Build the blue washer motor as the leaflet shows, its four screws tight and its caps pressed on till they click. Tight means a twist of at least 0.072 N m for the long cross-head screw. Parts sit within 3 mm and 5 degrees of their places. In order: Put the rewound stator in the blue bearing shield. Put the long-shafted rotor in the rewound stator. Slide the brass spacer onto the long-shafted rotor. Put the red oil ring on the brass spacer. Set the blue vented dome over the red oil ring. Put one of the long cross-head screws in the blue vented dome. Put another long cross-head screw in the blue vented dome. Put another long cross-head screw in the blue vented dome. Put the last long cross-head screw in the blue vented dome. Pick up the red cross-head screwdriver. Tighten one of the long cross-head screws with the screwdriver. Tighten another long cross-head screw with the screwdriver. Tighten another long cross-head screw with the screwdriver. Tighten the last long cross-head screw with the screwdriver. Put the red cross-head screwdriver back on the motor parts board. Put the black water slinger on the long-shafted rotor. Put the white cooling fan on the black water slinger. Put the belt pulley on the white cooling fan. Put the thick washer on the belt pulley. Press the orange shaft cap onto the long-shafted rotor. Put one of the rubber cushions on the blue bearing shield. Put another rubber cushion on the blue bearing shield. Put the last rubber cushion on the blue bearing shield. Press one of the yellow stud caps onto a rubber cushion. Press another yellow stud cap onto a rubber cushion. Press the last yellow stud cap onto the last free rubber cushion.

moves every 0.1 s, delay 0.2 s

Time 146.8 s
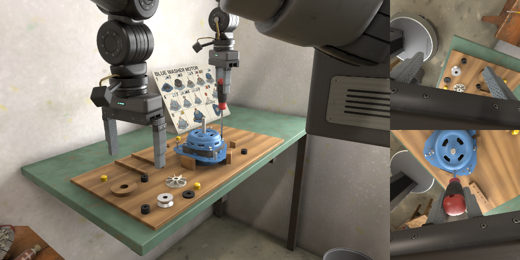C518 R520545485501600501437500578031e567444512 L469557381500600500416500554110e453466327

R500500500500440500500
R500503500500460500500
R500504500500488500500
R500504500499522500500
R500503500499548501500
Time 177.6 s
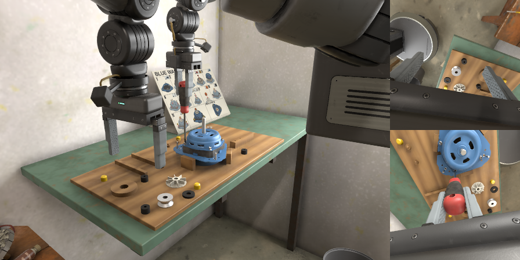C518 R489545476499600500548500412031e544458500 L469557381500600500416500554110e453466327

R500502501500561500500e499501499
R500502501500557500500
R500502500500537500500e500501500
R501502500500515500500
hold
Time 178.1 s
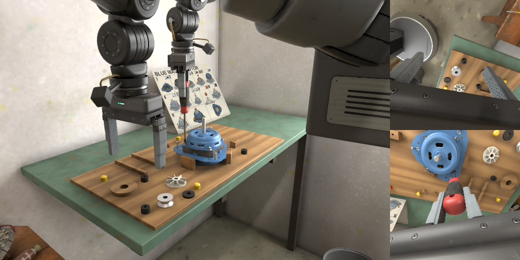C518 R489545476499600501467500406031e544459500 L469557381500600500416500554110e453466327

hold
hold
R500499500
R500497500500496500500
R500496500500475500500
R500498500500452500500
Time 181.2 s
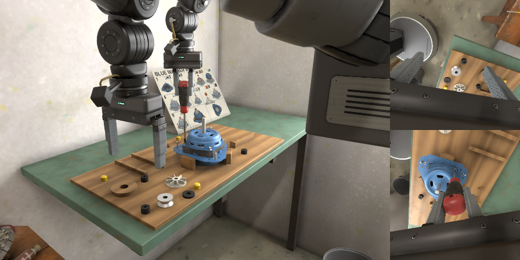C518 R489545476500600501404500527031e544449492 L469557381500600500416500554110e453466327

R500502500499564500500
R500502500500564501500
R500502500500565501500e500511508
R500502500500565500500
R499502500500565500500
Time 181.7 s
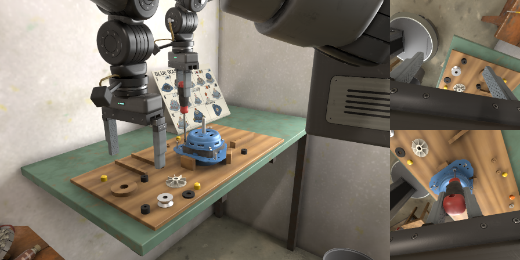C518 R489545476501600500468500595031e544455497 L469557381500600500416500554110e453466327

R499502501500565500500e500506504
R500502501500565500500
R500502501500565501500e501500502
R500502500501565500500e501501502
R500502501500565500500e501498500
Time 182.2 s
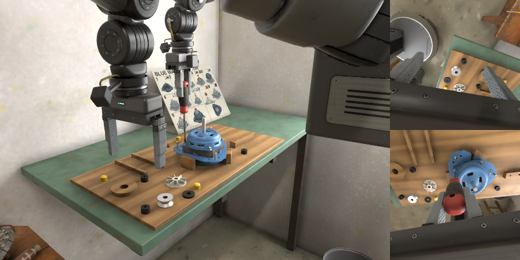C518 R489546476501600499579500562031e544459499 L469557381500600500416500554110e453466327

R500502500500565500500
R500502501500564500500e500500500
R500502500500564500500
R500502500500565500500e499499499
R500502500500566499500e499499498
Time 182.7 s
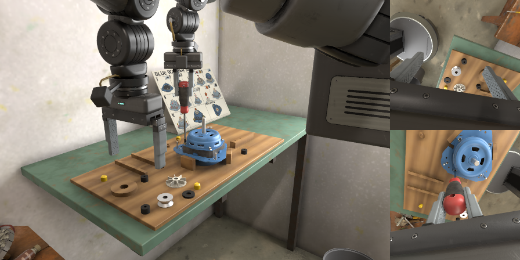C518 R489546476499600499590500456031e544459500 L469557381500600500416500554110e453466327

R500502501500565499500e499498497
R500502500500564500500e499501499
R500502500500564500500e499501499
R500502500500561500500
R500502500500540500500
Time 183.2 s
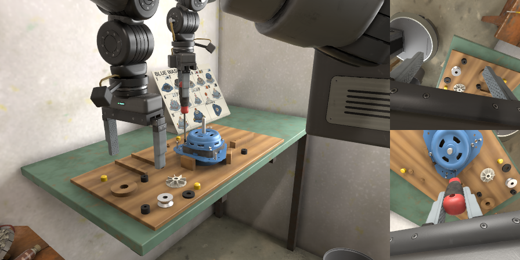C518 R489546476499600500499500400031e544458500 L469557381500600500416500554110e453466327

R500502501499517500500
hold
hold
hold
R500499499
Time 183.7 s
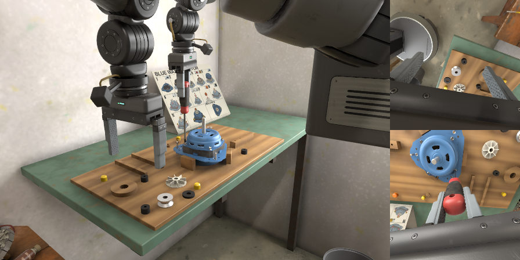C518 R489546476499600500464500407031e544460500 L469557381500600500416500554110e453466327

R500497499500496500500
R500497499500475500500e501490496
R500498500500452500500
R500499500500440500500
R501500500500437500500e502487493
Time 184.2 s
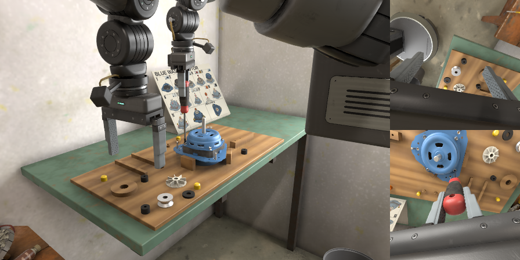C518 R489545476499600500508500400031e544457499 L469557381500600500416500554110e453466327

R500499500500437500500
R500499500500436500500
R500499499500436500500e501486490
R501500500500436501500
R501499500500436501500e501490493
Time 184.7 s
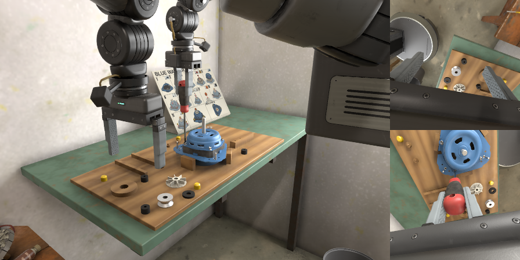C518 R489545476500600499593500463031e545451495 L469557381500600500416500554110e453466327

R501499500500437500500e499497496
R500499500501436500500e498500497
R500500500500436500500e499501499
R500500500500436500500e499499498
R500500500500436500500e499500499
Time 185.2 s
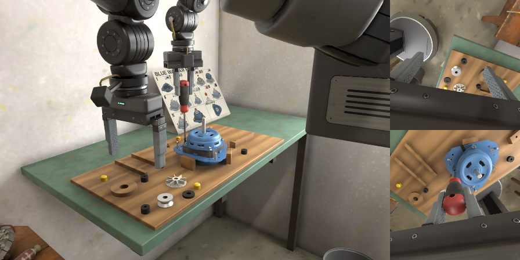C518 R489545476501600499581500558031e545449493 L469557381500600500416500554110e453466327

R500499500500436501500e499500499
R500500500500436500500e500499499
R500499501500436500500e500500499
R500500500500437500500e500499499
R501500500500436500500e500499499
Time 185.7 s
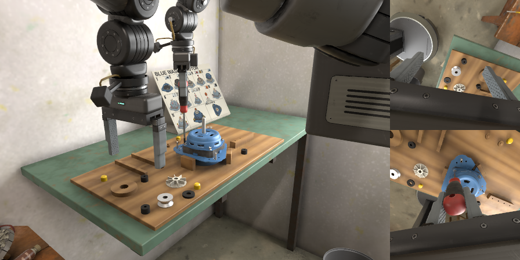C518 R489545476501600500472500596031e544448492 L469557381500600500416500554110e453466327

R501499500500435500500e500500501
R501500500500436500500
R500500500500440500500e500501501
R500502500500461500500
R500504500500488500500
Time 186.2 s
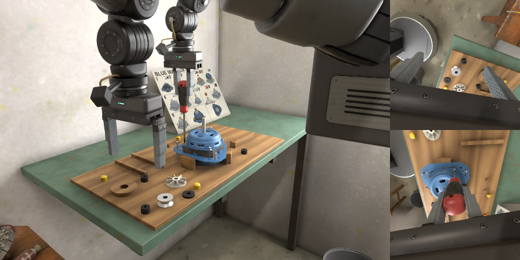C518 R489545476500600501402500521031e544448492 L469557381500600500416500554110e453466327

R500504500500522500500
R500503500500548500500
R500502500500562500500
R500502501499564501500
R500502501500565501500
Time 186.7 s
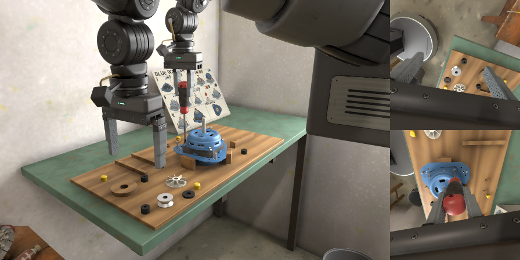C518 R489546476501600501430500572031e544452494 L469557381500600500416500554110e453466327

R500502501500565501500e500511508
R500502500500565500500
R499502500500564500500
R499502500500565500500e500505503
R500502501500565500500e501501502
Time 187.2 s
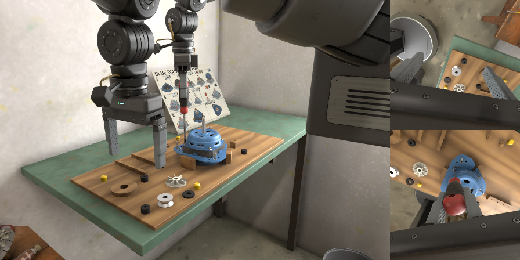C518 R489546476501600500523500597031e543458498 L469557381500600500416500554110e453466327

R500502501500565501500e502499502
R500502500501566500500e501502502
R500502500500566500500e500501501
R500502501500565500500e500502502
R500502501500564500500e500501501
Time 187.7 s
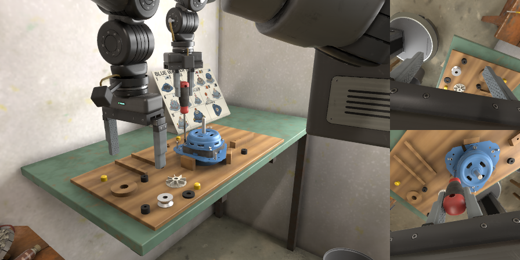C518 R489546476500600499600500510031e544458499 L469557381500600500416500554110e453466327

R500502501500565500500e499500499
R500502500500566500500e499501499
R500502500500565499500e499501499
R500502500500565499500e499502500
R500502500500565500500e499501500
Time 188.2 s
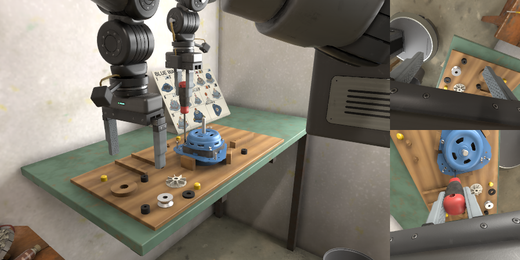C518 R489546476499600499561500421031e544458500 L469557381500600500416500554110e453467327

R501502500500564500500e499502500
R501502500500561500500
R500502501499540500500
R500502501499518500500
R500502500
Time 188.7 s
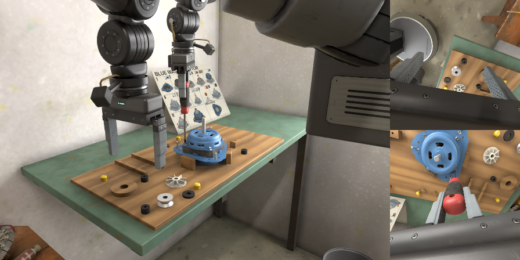C518 R489546476499600501468500405031e544460500 L469557381500600500416500554110e453466327

R500502499500501500500
hold
R500500500
R500498500
R500497500500487500500
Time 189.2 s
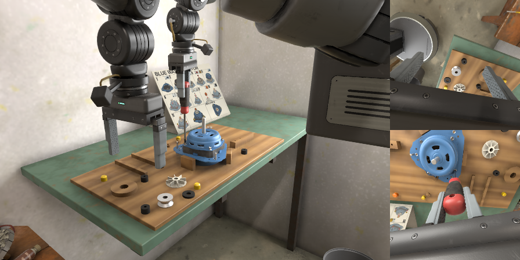C518 R489546476499600501464500407031e544460500 L469557381500600500416500554110e453466327

R500497500500463500500e502489496
R500499499500444500500
R500499499500437500500
R501500500500436500500e502485492
R500499501500437500500
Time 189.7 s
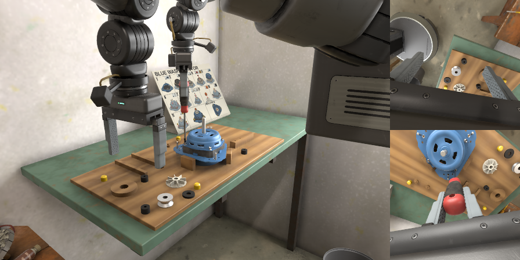C518 R489545476499600500540500408031e544456499 L469557381500600500416500554110e453466327

R501499500500437500500
R501499500501436500500
R500500500500436500500e500487489
R500500500500436500500e500492493
R500500500500437500500
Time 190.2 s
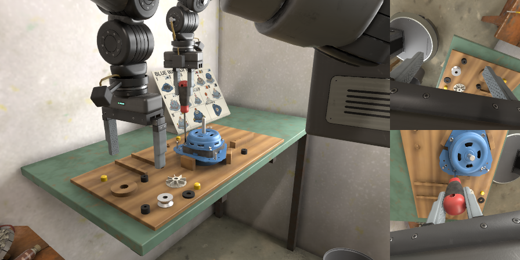C518 R489545476500600499600500496031e545449494 L469557381500600500416500554110e453466327

R501499500500436500500e500498498
R500499500500435500500e500501501
R500500500500436500500e499503502
R500500501500436500500e499500499
R500499500500436500500e500499499
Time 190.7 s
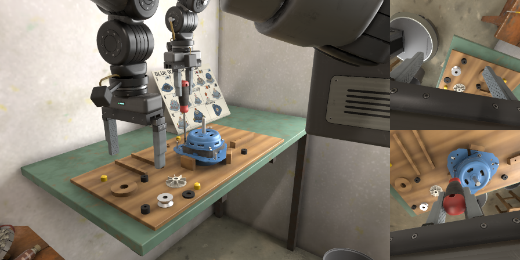C518 R489545476501600500548500588031e544449493 L469557381500600500416500554110e453466327

R500499500500436501500e500499499
R500500500500436500500e500500500
R500500500500437500500e500500499
R501500500500436500500e500498498
R500499500500436500500e501499500
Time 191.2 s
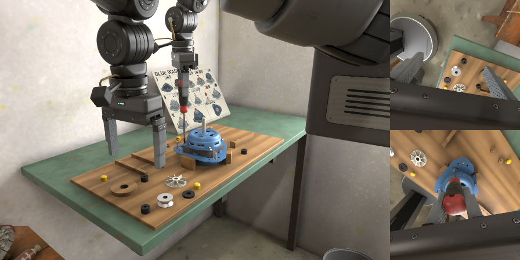C518 R489545476501600501441500581031e544448492 L469557381500600500416500554110e453466327

R500499500500437500500e500500501
R501501500500450500500e500503503
R501504500500473500500
R500504500500505500500
R499503500500536500500
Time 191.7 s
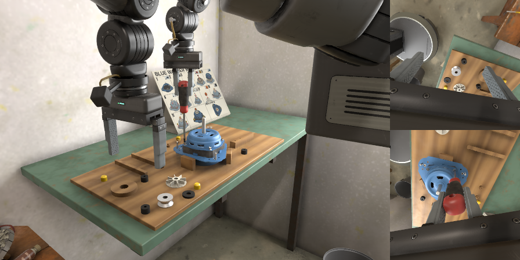C518 R489546476500600501401500516031e544449493 L469557381500600500416500554110e453466327

R499502500500556500500
R500502500500564500500
R500502500500565501500
R500502501500565501500e500512509
R500502501499565501500
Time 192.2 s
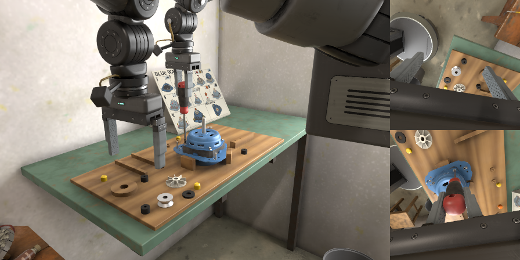C518 R489546476501600501448500585031e543455496 L469557381500600500416500554110e453466327

R500502501500565501500
R500502500500566500500e500506504
R499502501500565500500e500503502
R500502500500565500500e501498500
R500502500501565500500
